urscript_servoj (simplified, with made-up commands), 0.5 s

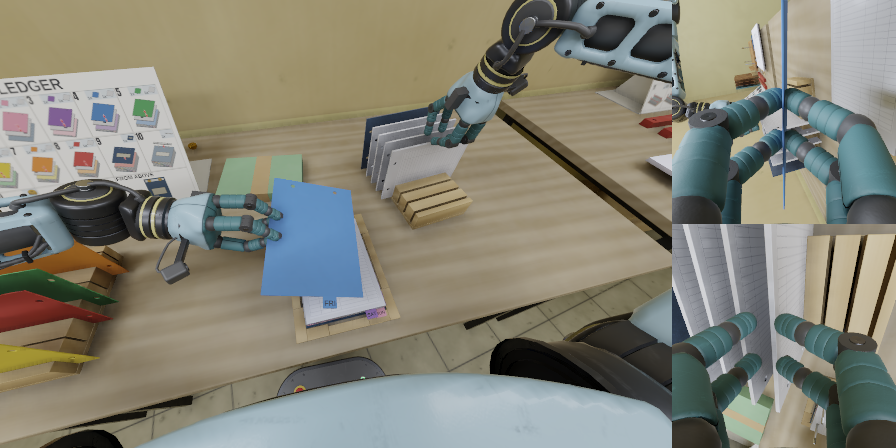R joints -29 120 41 105 -70 73 24, 507 -310 172, 32 5 -95, -94 -15 -32, 12, tips 18 -27 132, 19 1 127, -19 1 127, -19 -27 131. L joints -43 115 34 131 7 38 71, 345 48 159, -9 -96 -27, 12 26 -96, 0, tips 19 5 130, 19 -6 130, -19 -5 130, -19 6 130. Torso joints 605. Base. Camera 125 -13 446, 58 -10 -80, -18 -98 0
right: servoj([-0.5145, 2.0996, 0.7144, 1.8247, -1.2302, 1.2763, 0.4256])
right: rq_move(227)
right: set_thumb([0.018, -0.027, 0.132])
right: set_index([0.019, 0.001, 0.127])
right: set_middle([-0.019, 0.001, 0.127])
right: set_ring([-0.019, -0.027, 0.131])
left: servoj([-0.7475, 1.9996, 0.5908, 2.2827, 0.1141, 0.6678, 1.2478])
left: rq_move(255)
left: set_thumb([0.019, 0.005, 0.130])
left: set_index([0.019, -0.006, 0.130])
left: set_middle([-0.019, -0.005, 0.130])
left: set_ring([-0.019, 0.006, 0.130])
set_torso([0.605])
set_base([0.000, 0.000, 0.0000])

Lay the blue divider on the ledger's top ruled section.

right: servoj([-0.5125, 2.1021, 0.7170, 1.8202, -1.2262, 1.2808, 0.4233])
right: rq_move(226)
right: set_ring([-0.019, -0.026, 0.132])
left: servoj([-1.1799, 1.9641, 0.7211, 2.3706, 0.5015, 0.4713, 0.7634])
left: set_thumb([0.019, -0.016, 0.117])
left: set_index([0.019, 0.027, 0.106])
left: set_middle([-0.019, 0.026, 0.107])
left: set_ring([-0.019, -0.026, 0.106])
set_torso([0.603])
set_base([0.000, 0.000, -0.0001])
